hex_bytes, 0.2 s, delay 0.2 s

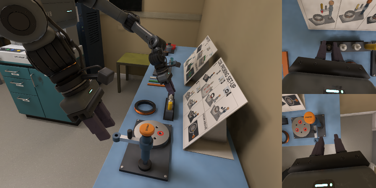R -80 290 301, 44 90 -4, -11 0 -99, 35. L 189 463 786, 47 86 -19, -38 0 -93, 21. Base. Camera 532, 1 52 85, 100 -3 0

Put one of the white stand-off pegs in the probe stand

800800800800800800A1F83080F76C800800800E79800800800
